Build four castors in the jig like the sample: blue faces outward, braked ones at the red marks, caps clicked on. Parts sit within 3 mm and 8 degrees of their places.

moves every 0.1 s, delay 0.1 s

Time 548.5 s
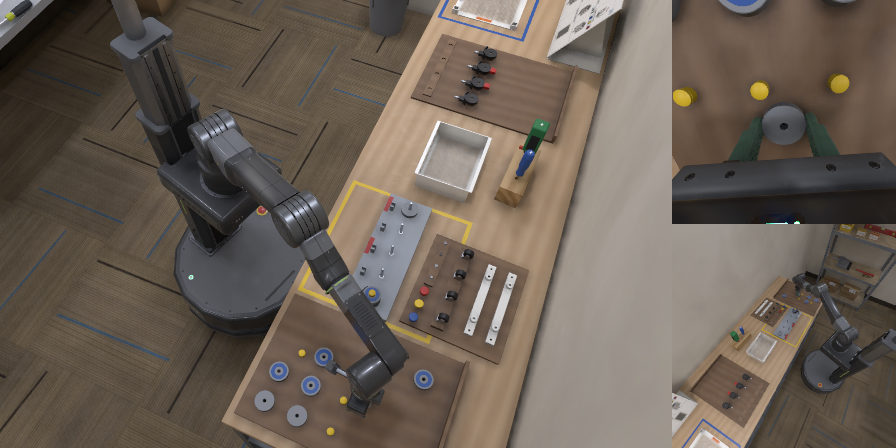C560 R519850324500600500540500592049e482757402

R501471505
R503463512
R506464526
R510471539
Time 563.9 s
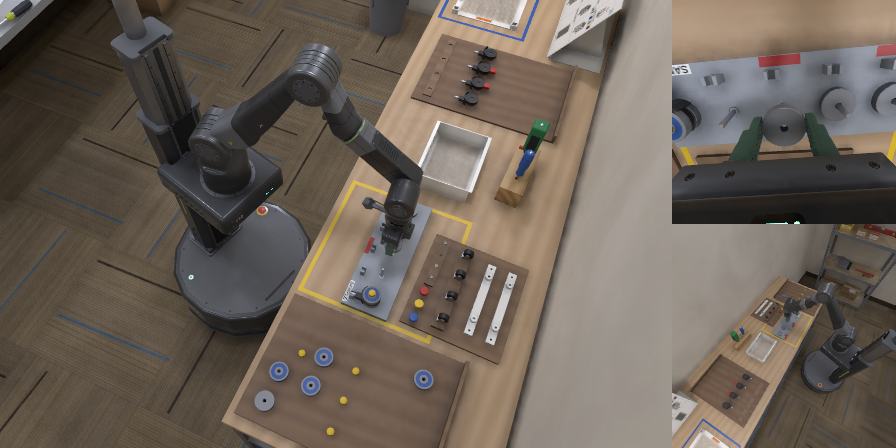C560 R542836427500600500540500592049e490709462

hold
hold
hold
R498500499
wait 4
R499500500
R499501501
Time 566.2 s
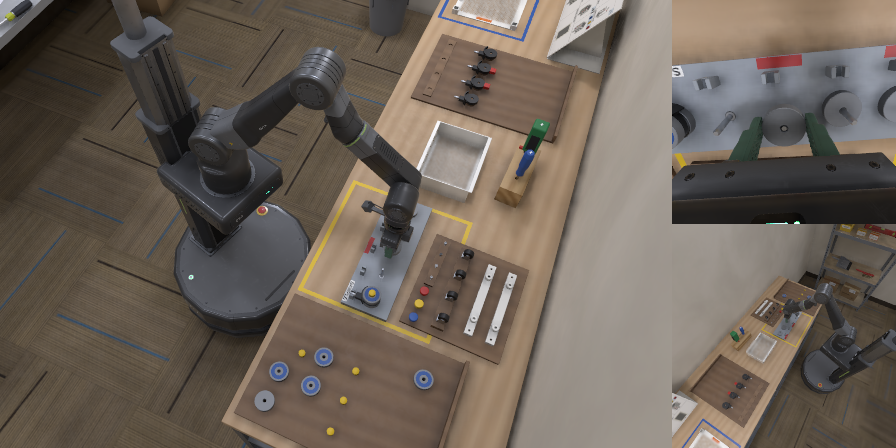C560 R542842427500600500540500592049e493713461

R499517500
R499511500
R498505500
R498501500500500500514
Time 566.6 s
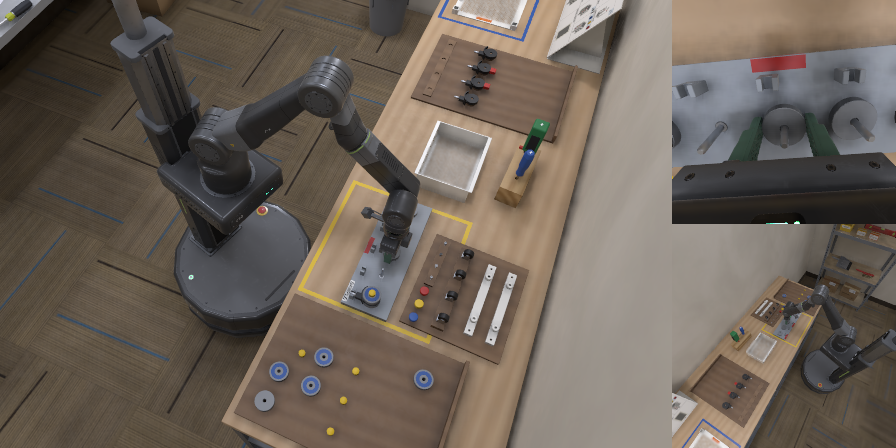C560 R542849427500600500540500592049e496716460

R499500500500500500512
hold
hold
hold
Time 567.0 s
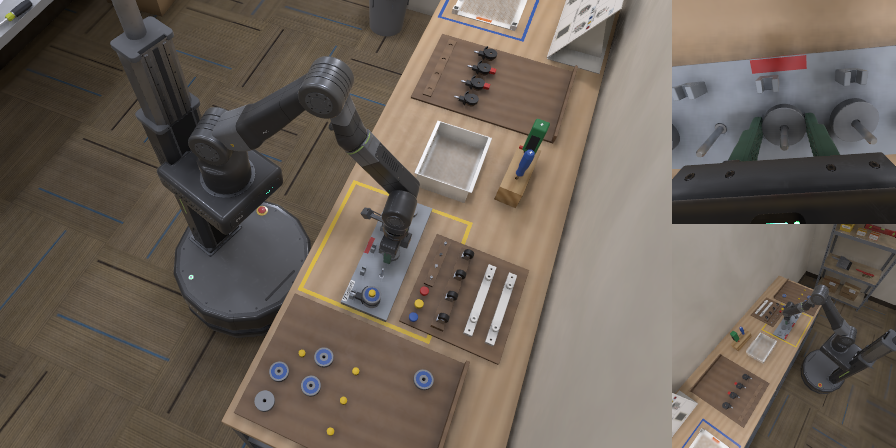C560 R542849427500600500540500592061e496716460

hold
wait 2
R499494500
R499485501
R499471501
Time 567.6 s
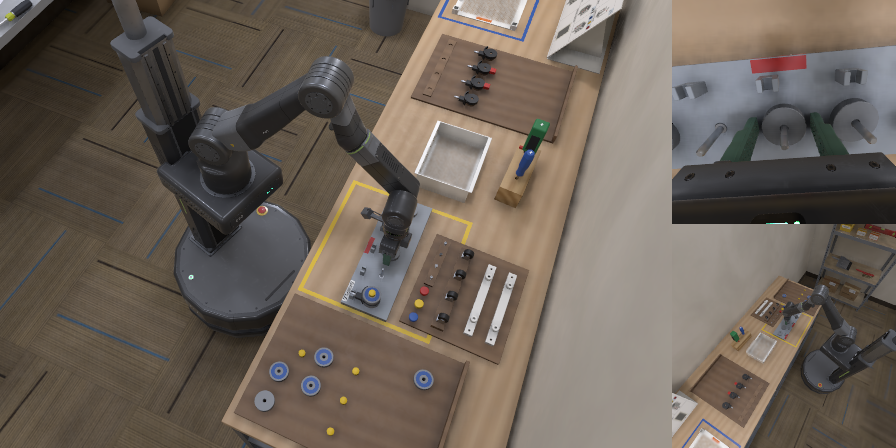C560 R542847427500600500540500592061e495714460

R497460498500500500506
R488460486
R477468473
R468480463
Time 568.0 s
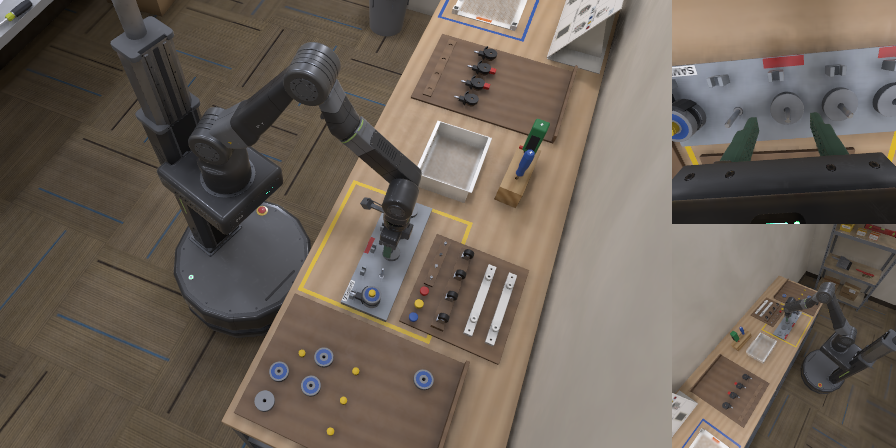C560 R538832423500600500540500592061e484706460

R463489459
R462494459
R464496459
R465499457
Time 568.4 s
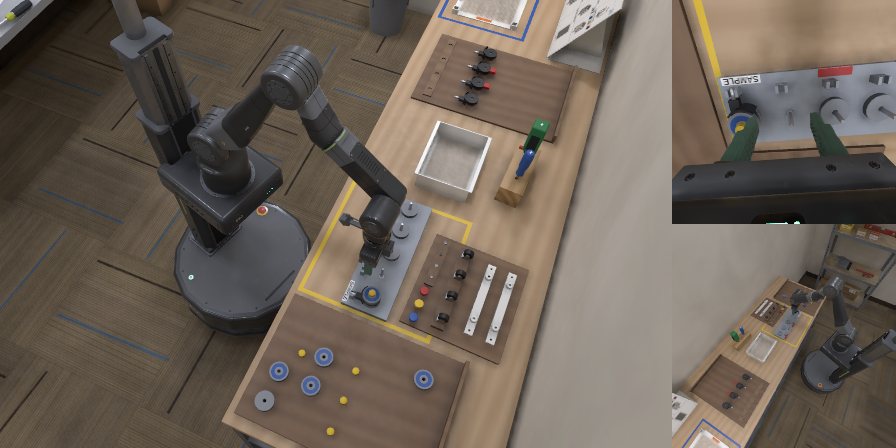C560 R523827405500600500540500592067e476703450

R465502455
R465503457
R466503459
R467502459
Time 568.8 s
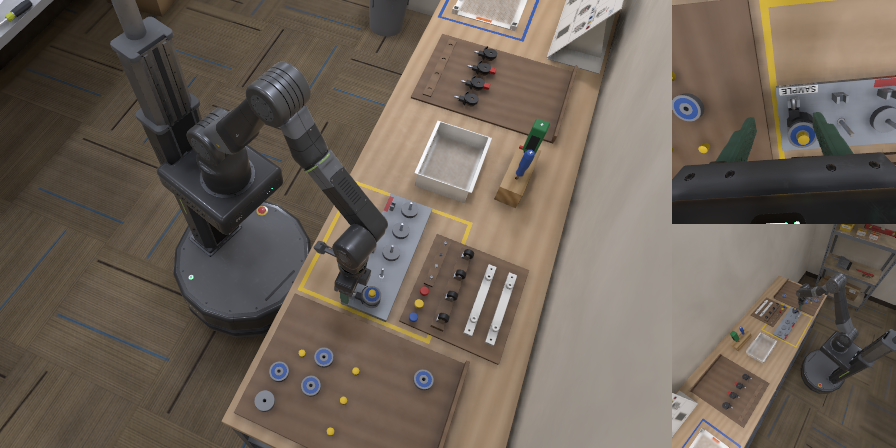C560 R508828386500600500540500592067e470705439

R466502458
R465501457
R463499457
R463499458
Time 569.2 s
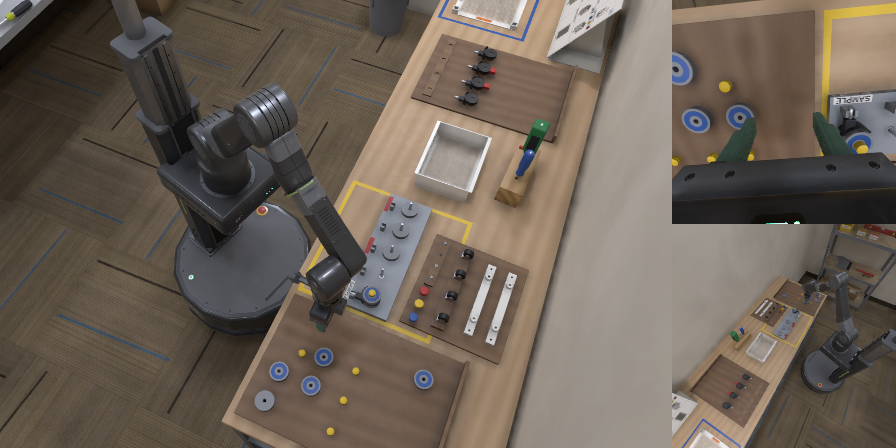C560 R493829367500600500540500592067e464708428

R464498460
R464498460
R464498459
R466500458
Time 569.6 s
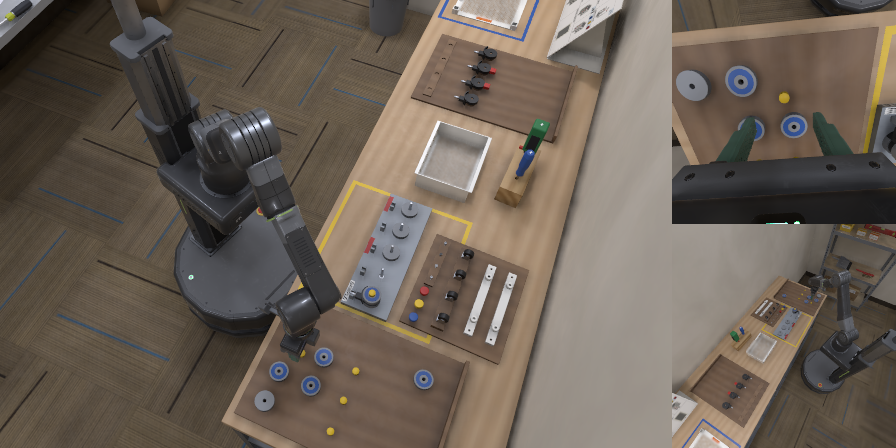C560 R477828348500600500540500592067e456714417

R467503457
R467511460
R468520466
R477530476
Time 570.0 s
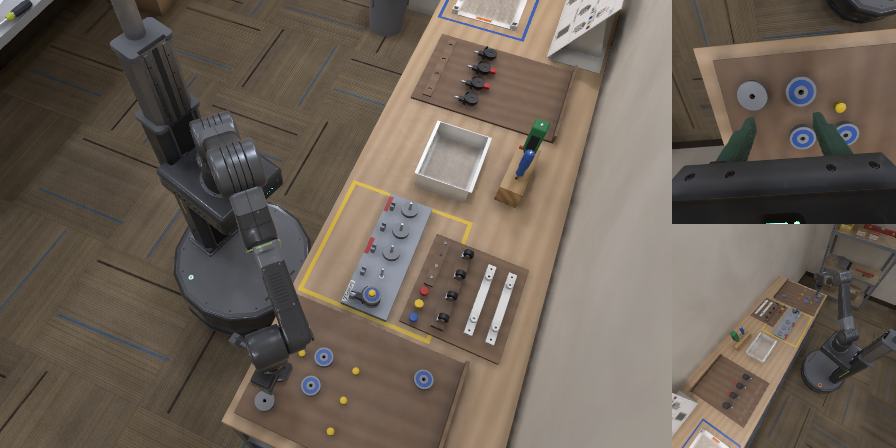C560 R463832329500600501540500592067e450724404

R486534485
R495527493
R499515499
R500505501
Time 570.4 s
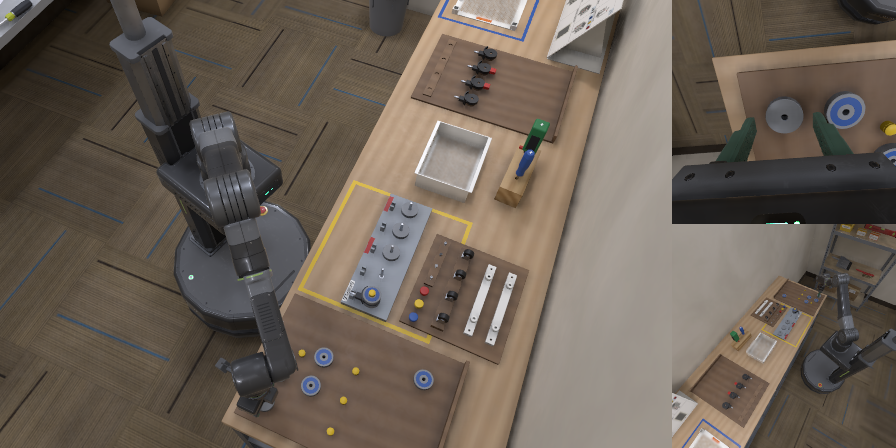C560 R458845323500600500540500592067e450732398

hold
R500499501
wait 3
R501499502
hold
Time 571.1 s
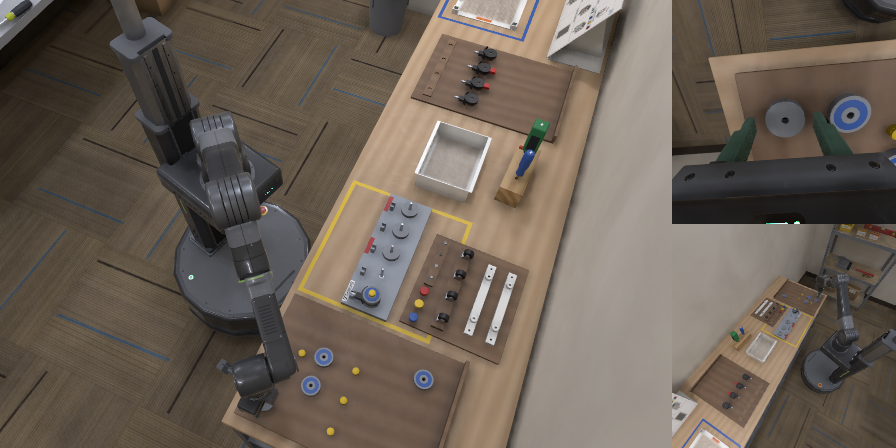C560 R458846323500600500540500592067e450733398

hold
hold
R500504501
R501510501
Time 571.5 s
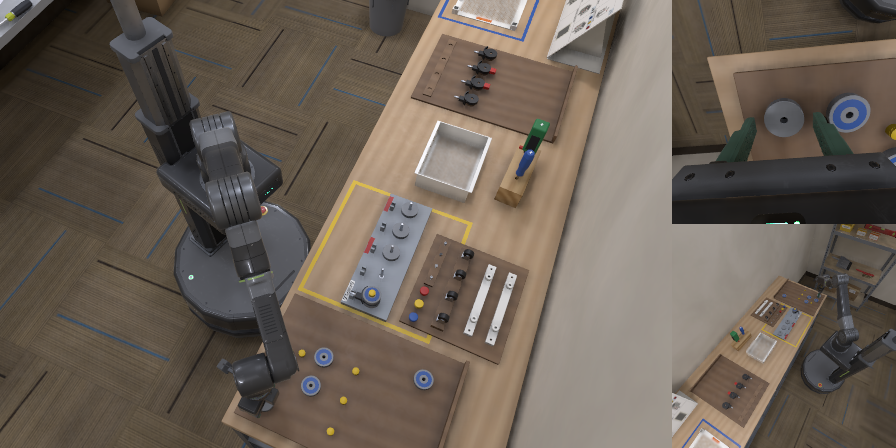C560 R458847323500600500540500592067e450733398

R501511501
R501508501
R501504501
hold
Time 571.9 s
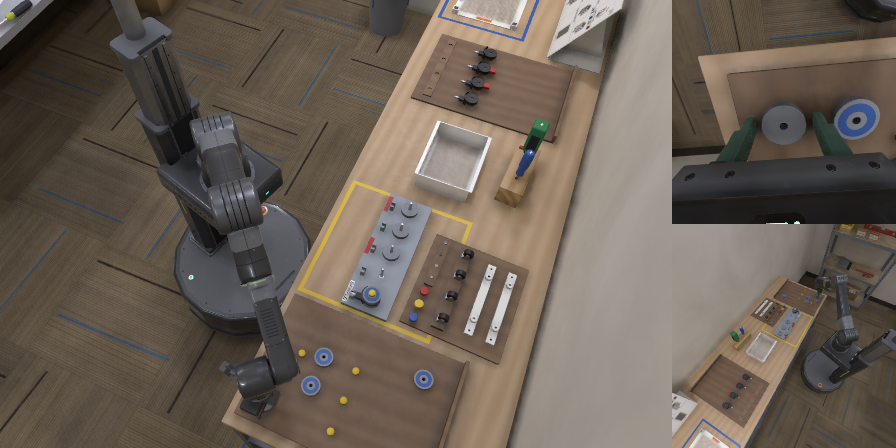C560 R458850323500600500540500592067e451735397

hold
R500500501500500499469
hold
hold
R500500502
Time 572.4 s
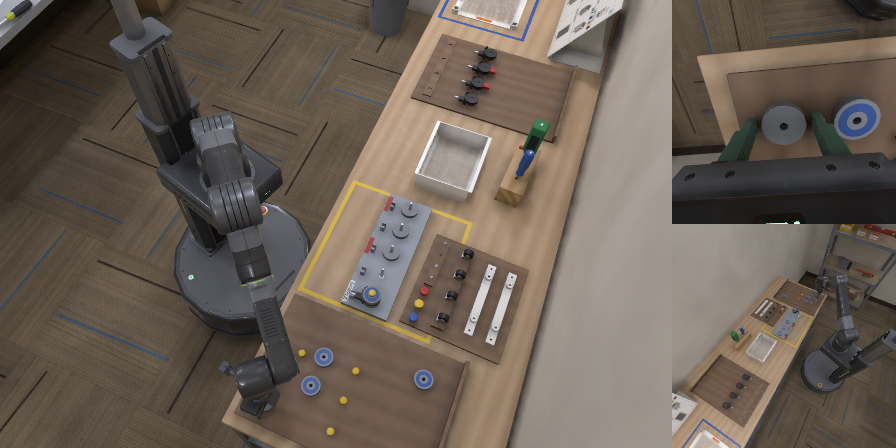C560 R458850323500600500540500592050e450735397

hold
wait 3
R500493502
R500484503
R503469505
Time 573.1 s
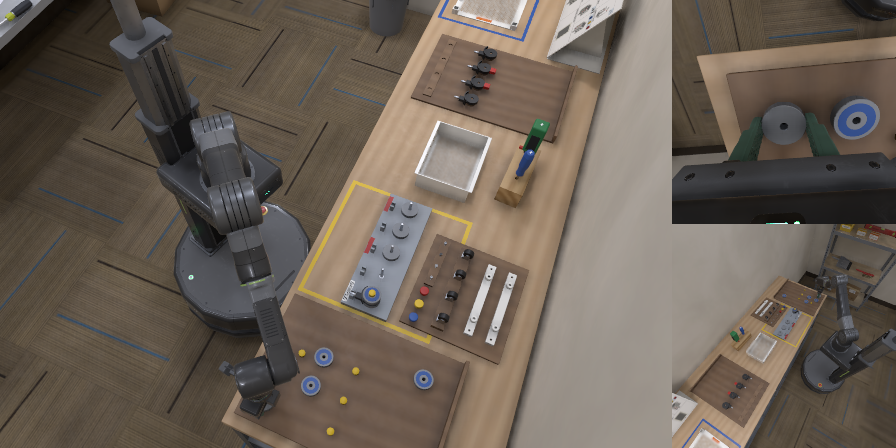C560 R458849323500600500540500592049e450733398

R507459509
R516457518
R525463527
R530475534
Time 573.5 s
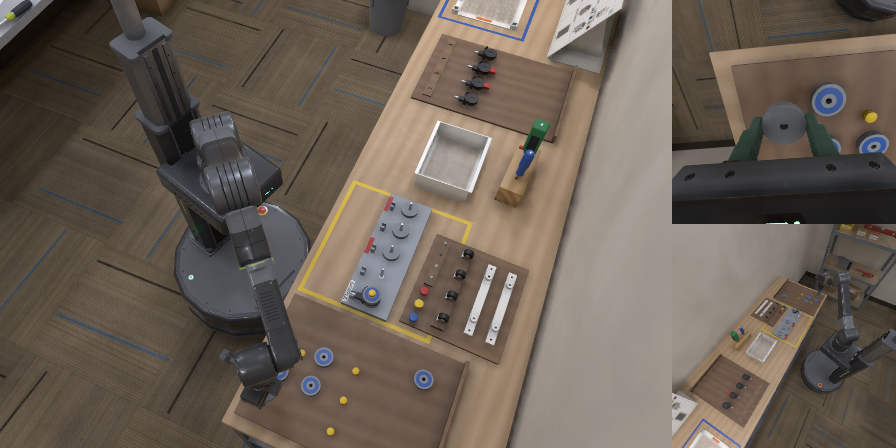C560 R463832329501600500540500592049e452721407

R533487539
R535495541
R536498542
R536498542
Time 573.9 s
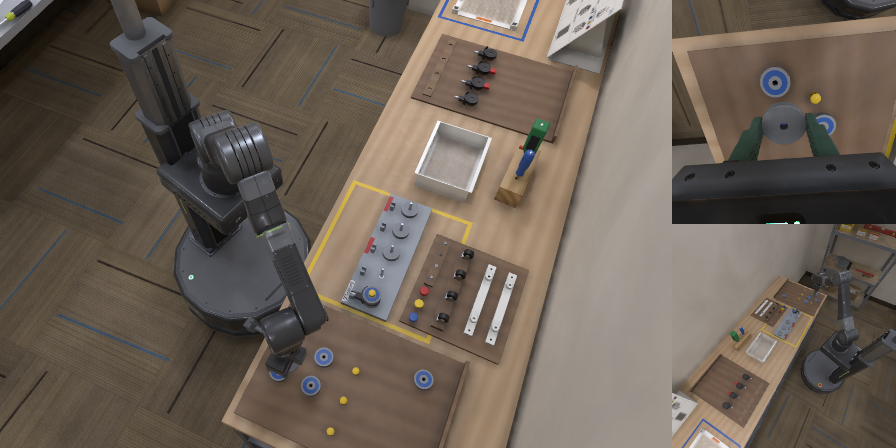C560 R478827346500600500540500592049e458713419

R537497542
R537497541
R536498540
R536500540
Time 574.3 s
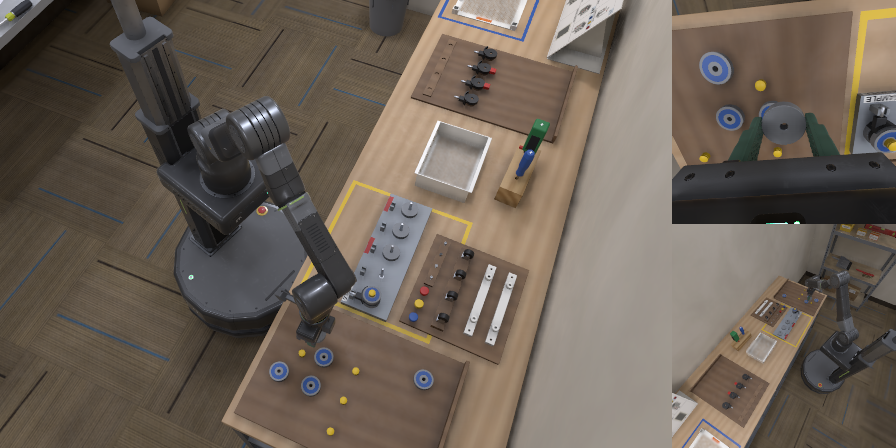C560 R494827364500600500540500592049e465708430

R537501539
R537501541
R537499542
R537498543
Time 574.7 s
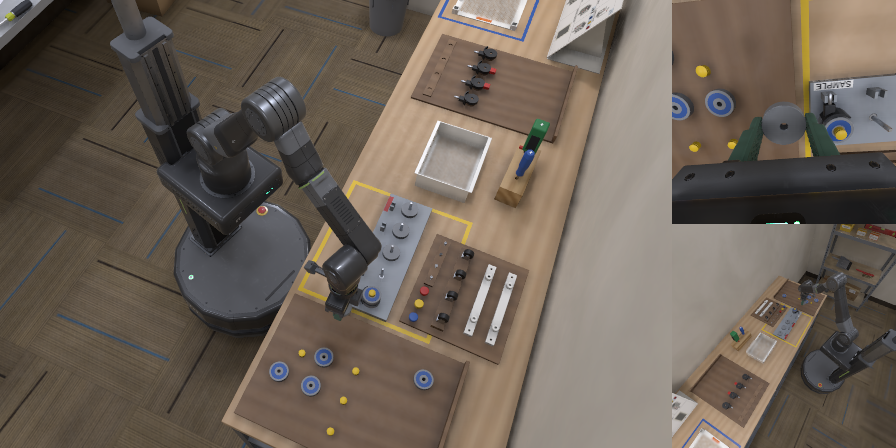C560 R511827381500600500540500592049e473706440

R538499542
R538502541
R536506539
R528513533
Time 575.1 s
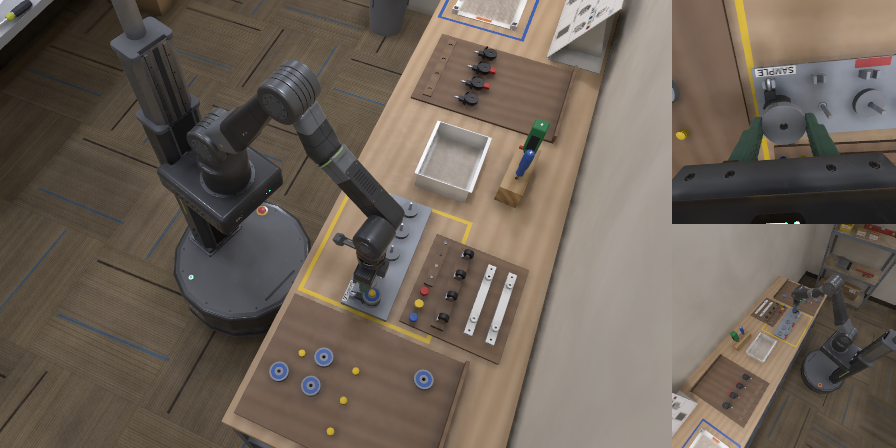C560 R527828400500600500540500592049e481707450

R519518526
R509517515
R502511505
R499505501
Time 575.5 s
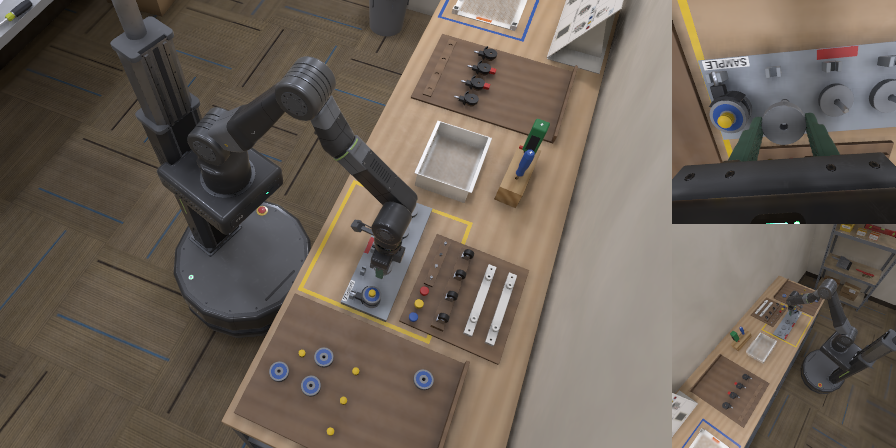C560 R535835409500600500540500592049e486710452

hold
hold
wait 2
R498500499
hold
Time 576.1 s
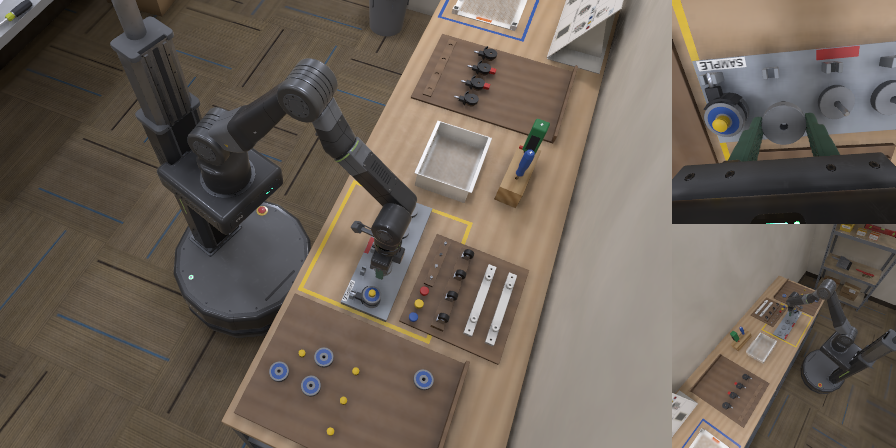C560 R535836409500600500540500592049e486710452

hold
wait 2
R499500501
R500501501
R500502501
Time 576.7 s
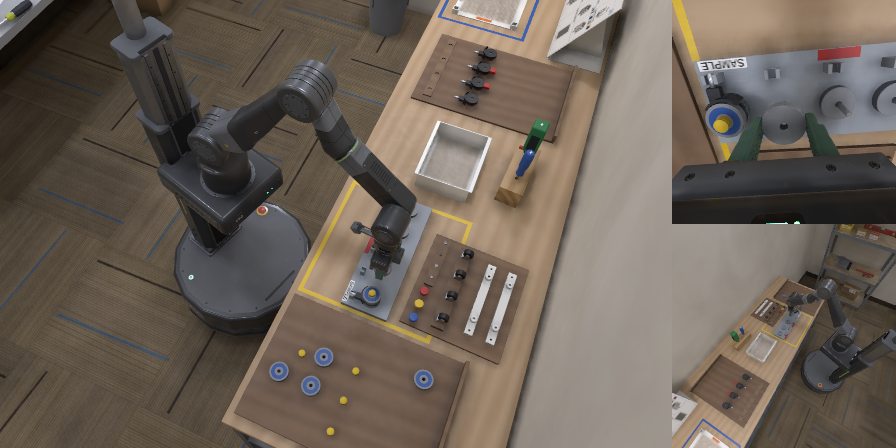C560 R535836409500600500540500592049e487710452

R499503501
R498504501
R498503500
R499502500
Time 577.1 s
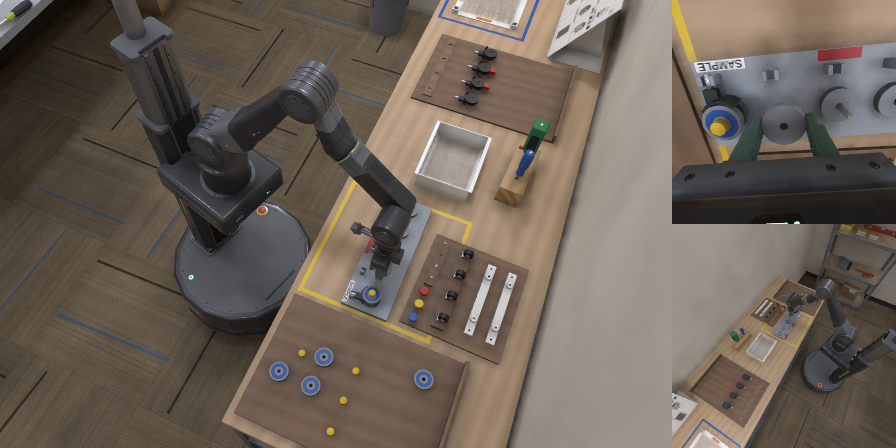C560 R534838409500600500540500592049e487711451

hold
hold
hold
R499505500
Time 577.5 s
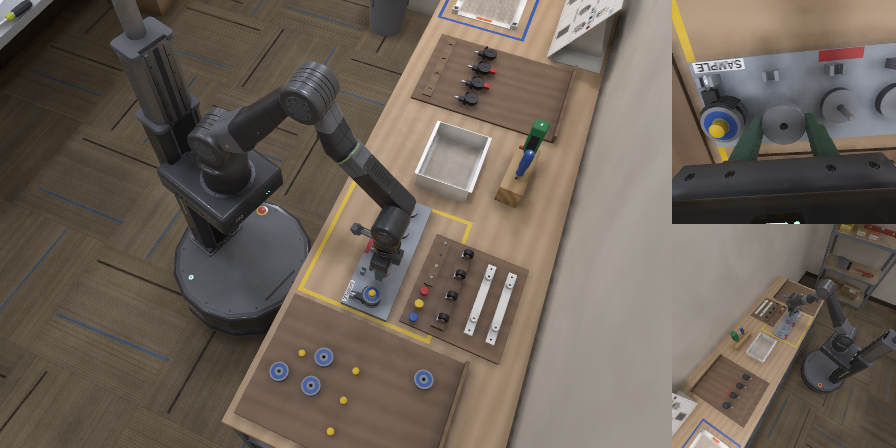C560 R534839409500600500540500592049e488711451

R499511500
R499518500
R499521501
R499518501
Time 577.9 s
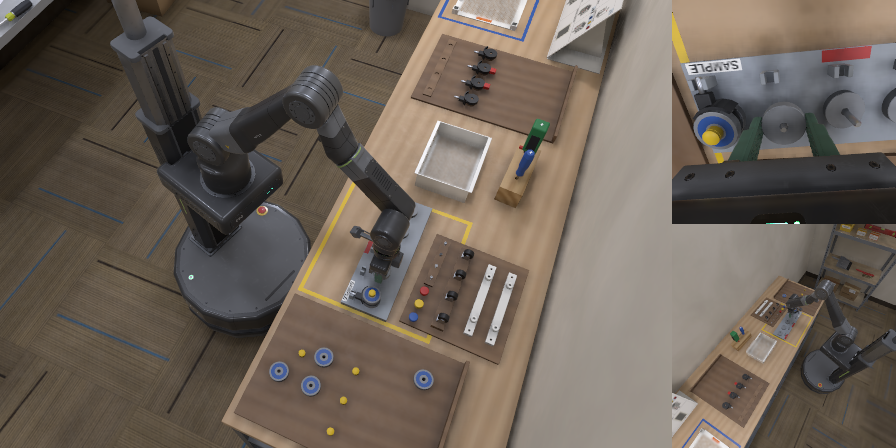C560 R534845409500600500540500592049e491715449

R499511501
R499505501
R499502501500500501515
R499502501500500501512
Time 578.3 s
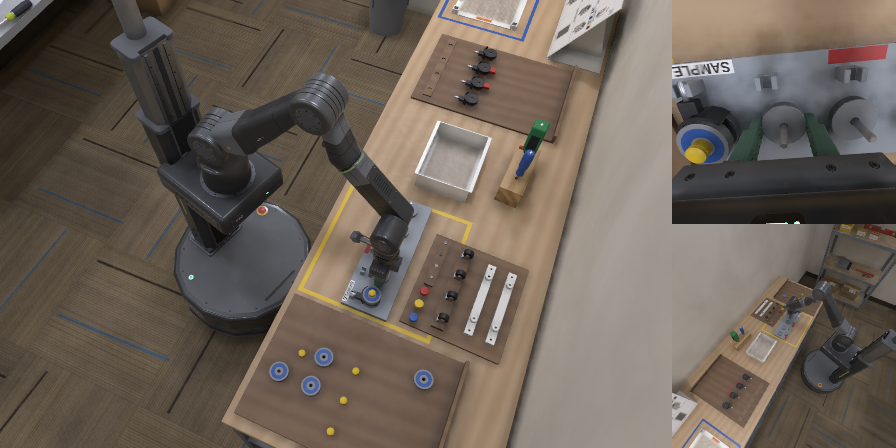C560 R535849409500600500540500592049e493717449

hold
hold
hold
hold
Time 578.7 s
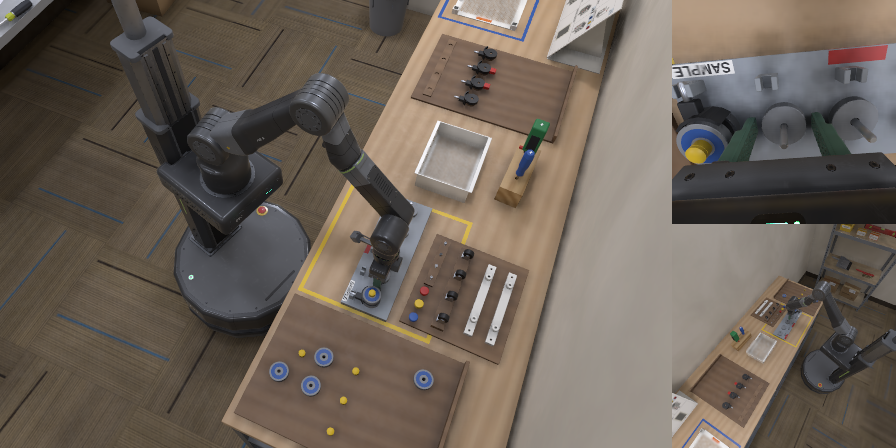C560 R535849409500600500540500592061e493717449

R499502500500500500500
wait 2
R499496501
R499488501
R498473501
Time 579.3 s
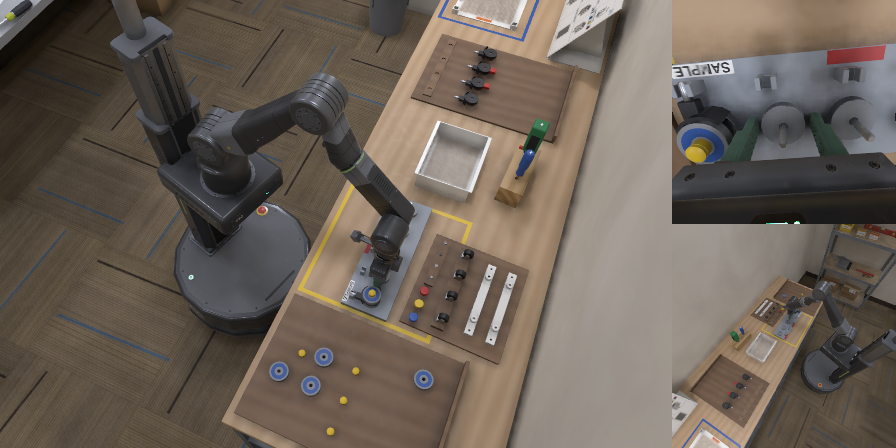C560 R535847409500600500540500592061e492716449

R498463503
R504463511
R512469520
R519478532
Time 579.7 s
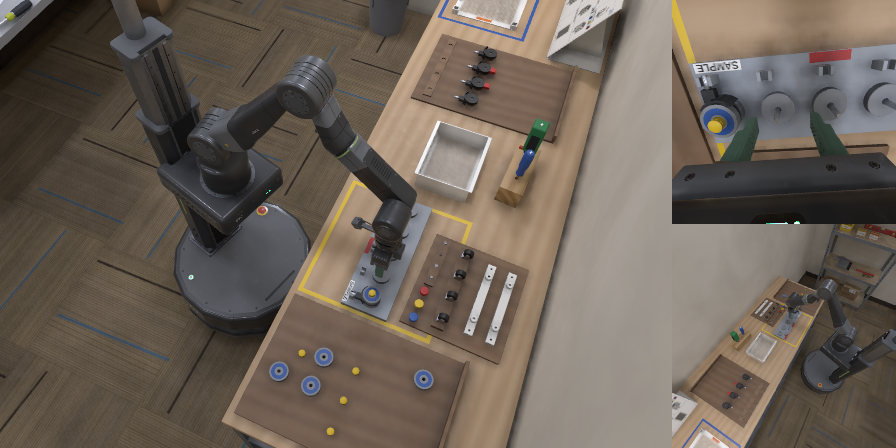C560 R537832414500600500540500592061e486708456

R523486540
R525493543
R526497542500499500500
R527498543
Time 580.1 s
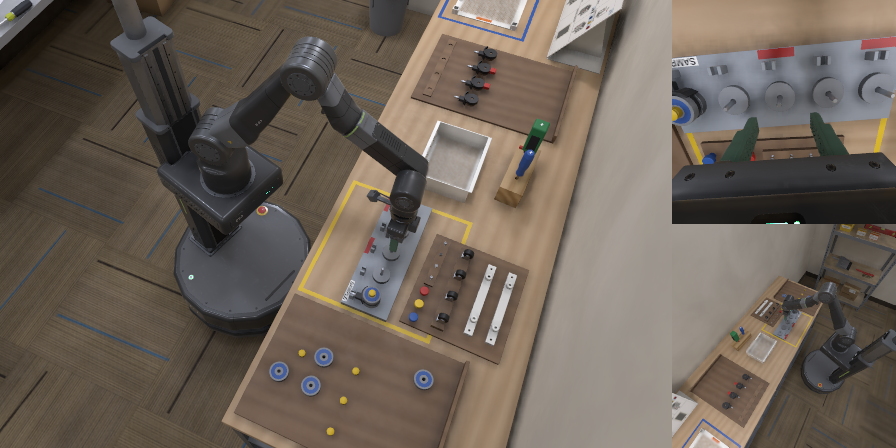C560 R548828432499600499540501592061e488707466

R526498544
R525499543
R526500542
R527500542
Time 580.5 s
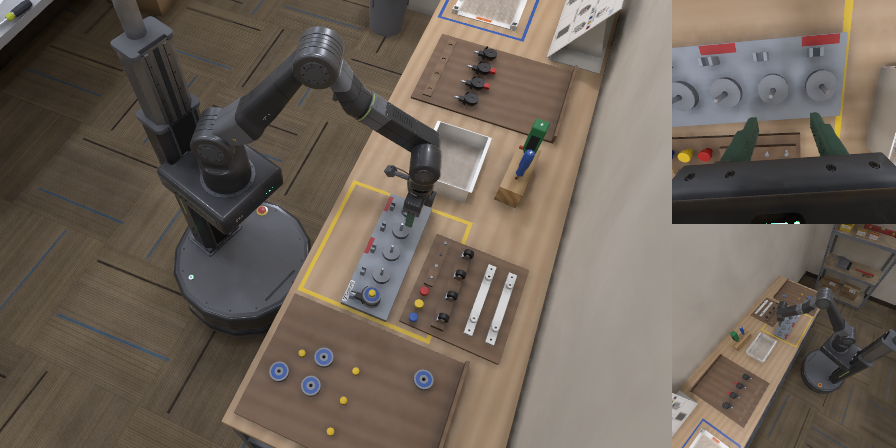C560 R560828451499600499539501592061e493709476

R527500542501499499500
R527500543
R526500543
R523500541
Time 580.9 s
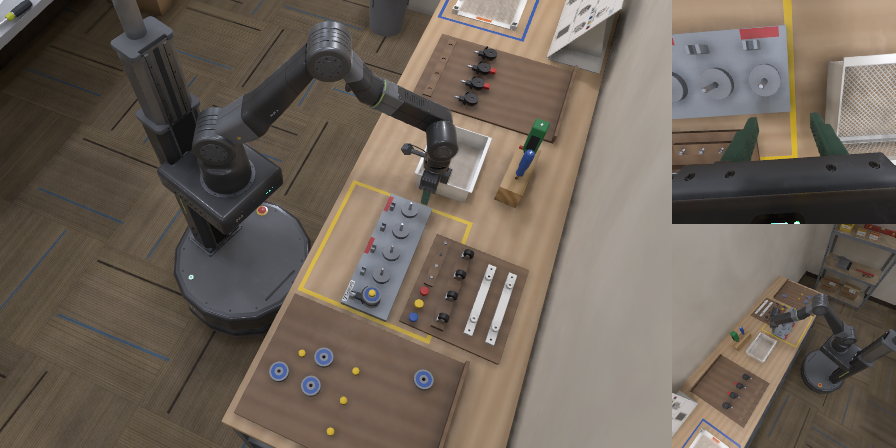C560 R572828470500600500539500592061e499714486

R520500536
R514499525
R508499515
R502498506
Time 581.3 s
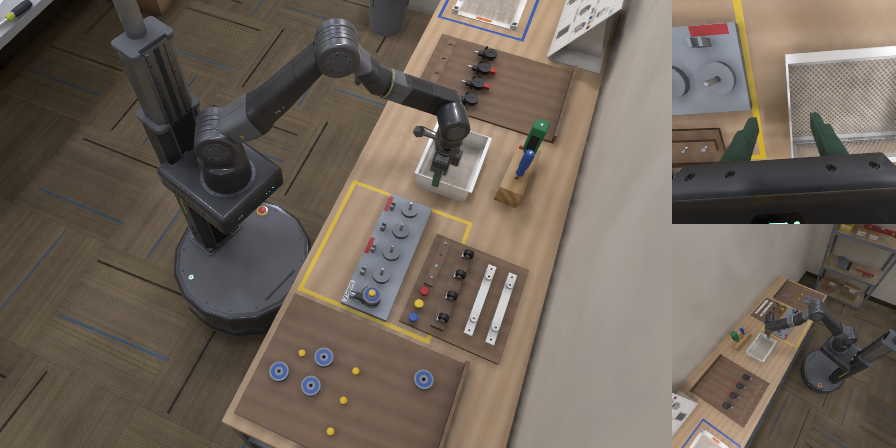C560 R579829482500600500539500592061e502718492

R500498502
R499499500500500500500
hold
hold
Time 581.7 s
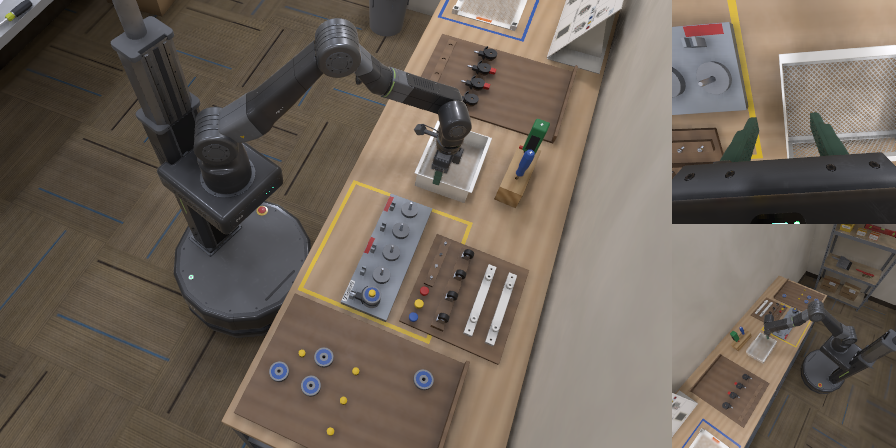C560 R579828483500600500539500592061e502718493

B499505500
B496514500
B493523500
B490532500
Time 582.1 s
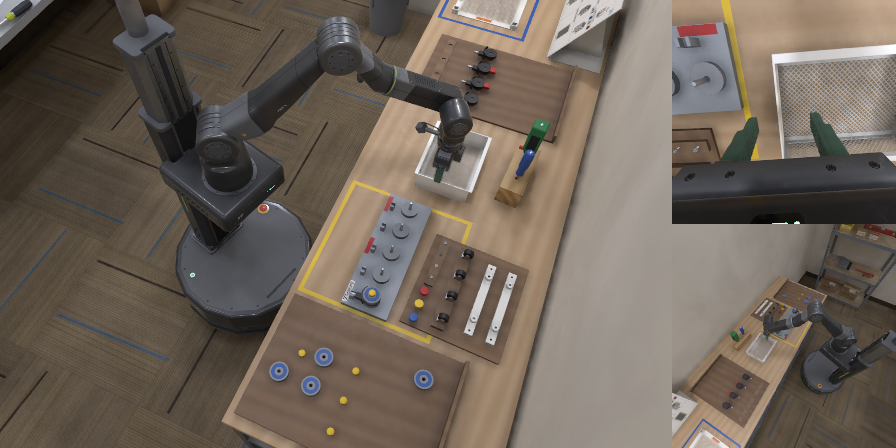C560 R581828488500600500539500592061e504718498

B488540500
B486548501
B484554501
B483558500
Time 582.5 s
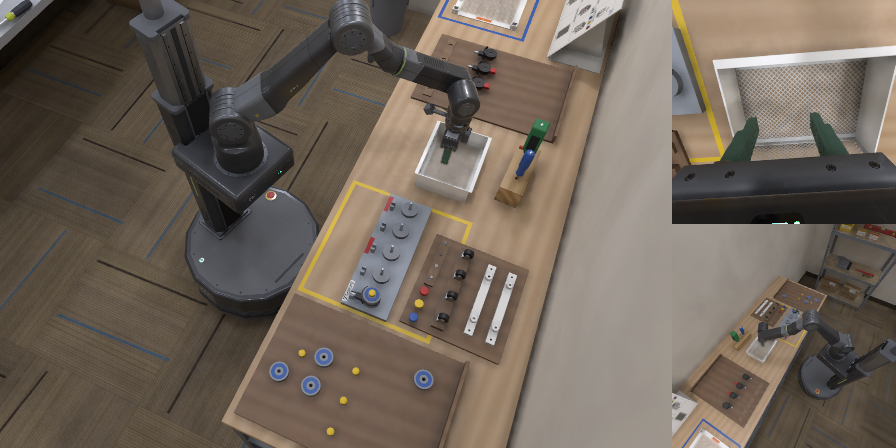C560 R590828508500600500538500592061e513718517

B482562500
B481564501
B481565501
B481564500
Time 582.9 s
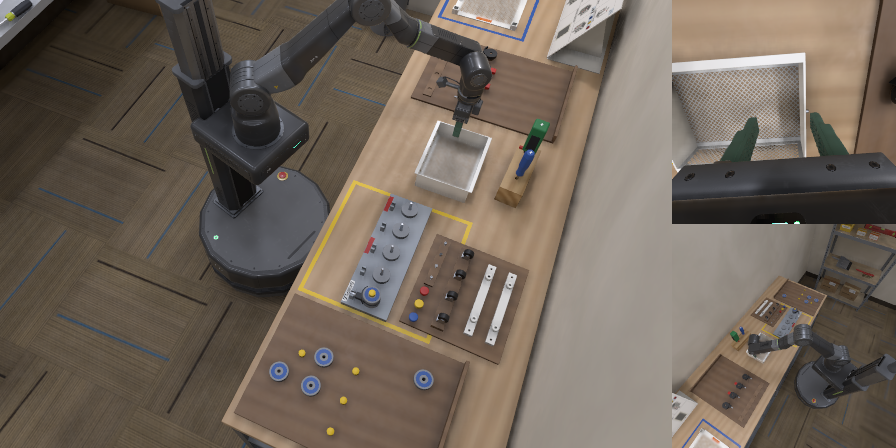C560 R601829535500600500538500592061e524718544

B481562500
B483558501
B485553501
B486547500
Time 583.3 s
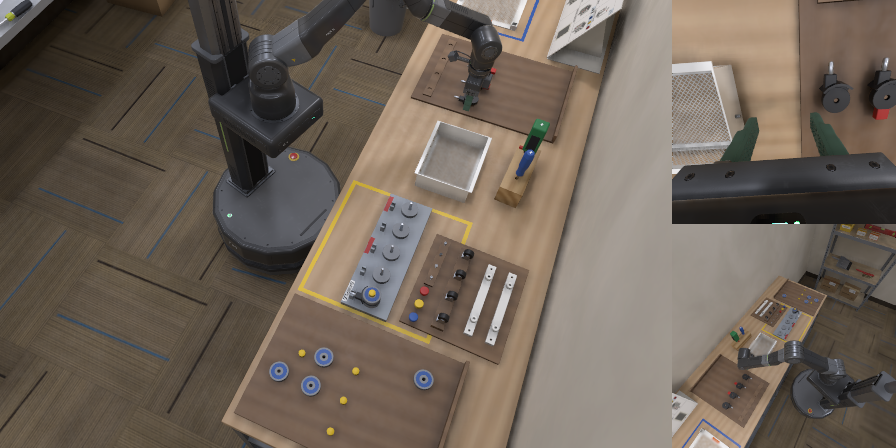C560 R612829560500600500538500592061e535718569

B488540500
B491532500
B493523500
B496513500
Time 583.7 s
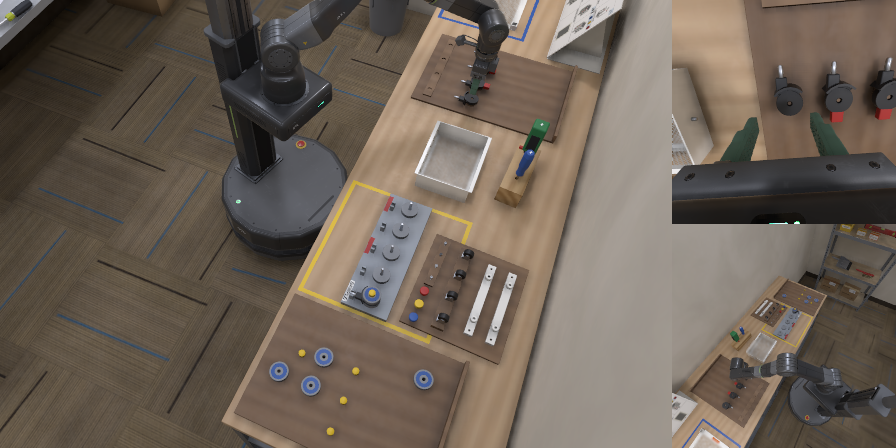C560 R618829574500600500538500592061e541718583

hold
hold
hold
hold
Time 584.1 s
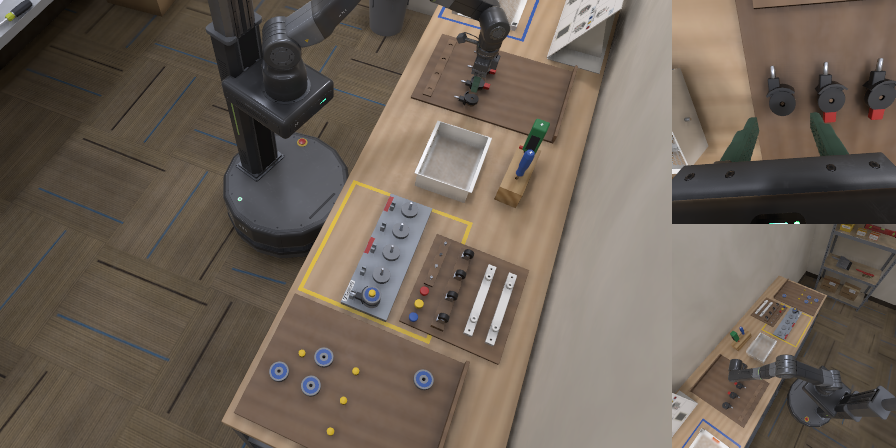C560 R618828574500600500538500592061e541718584

R499505500
R499512498500501500500
R499522498
R498528498500502500500
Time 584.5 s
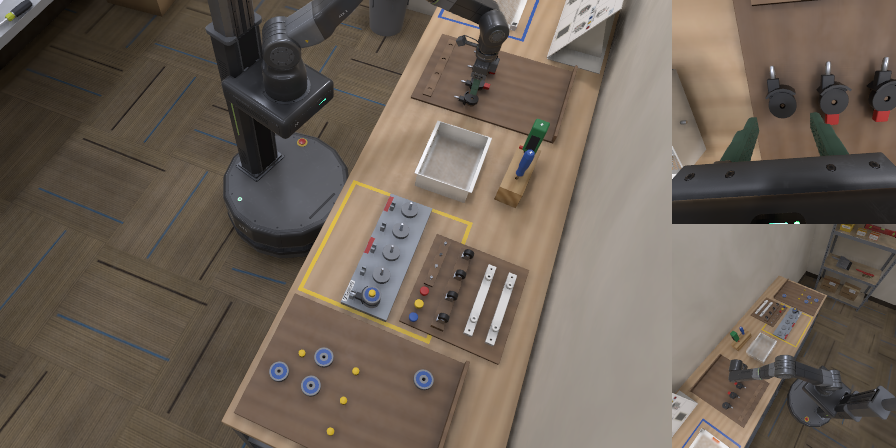C560 R618834574500600500539500592061e544721584

R499529498
R500527498
R499520499
R498513500
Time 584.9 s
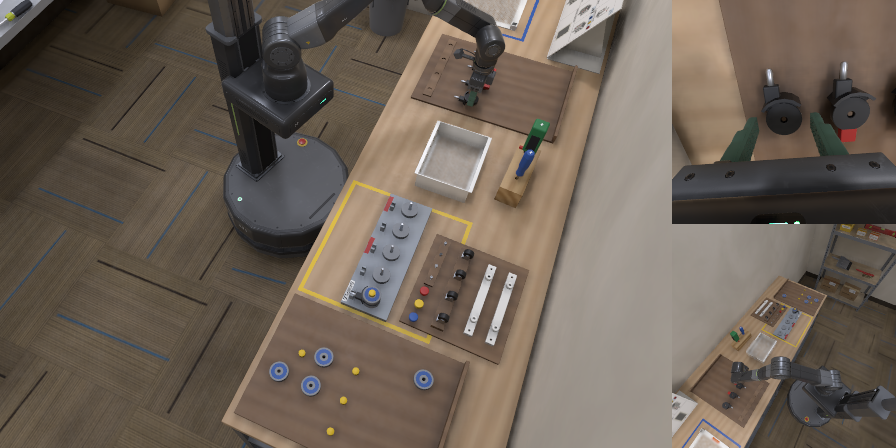C560 R619846573499600500540500592061e548727584

R498506500
hold
hold
R499499500500500499469
hold
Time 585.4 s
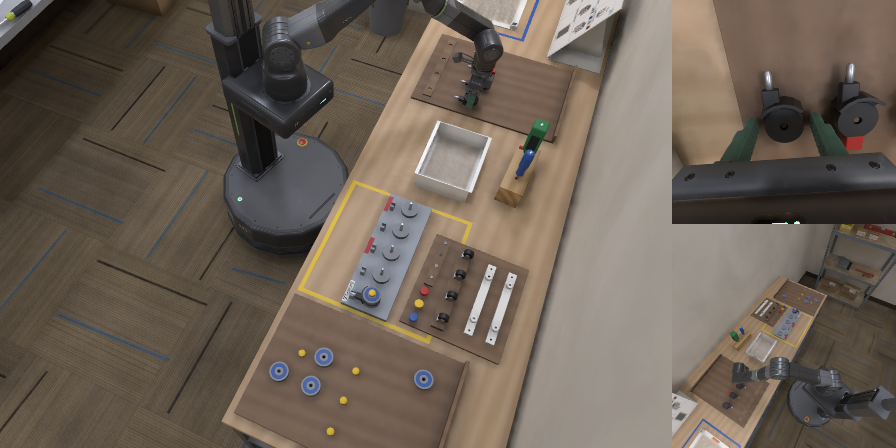C560 R619848573500600500540500592061e549728584

hold
hold
hold
hold
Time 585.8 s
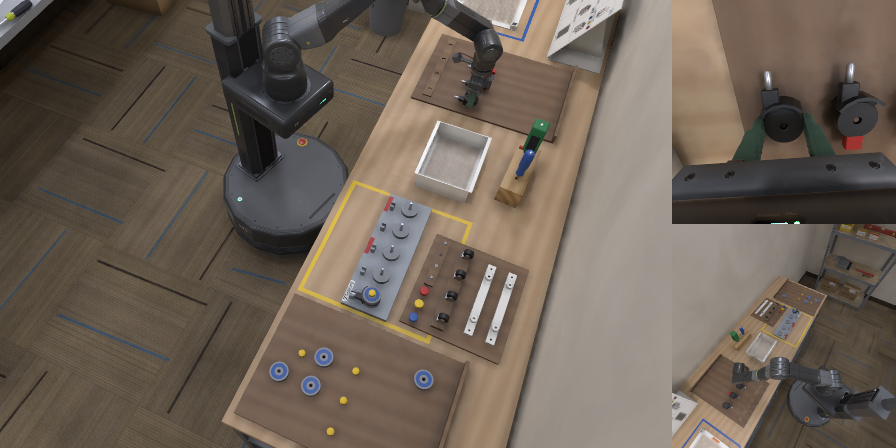C560 R619848573500600500540500592043e549728584

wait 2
R499492500
R499484500
R497472498
R494462493
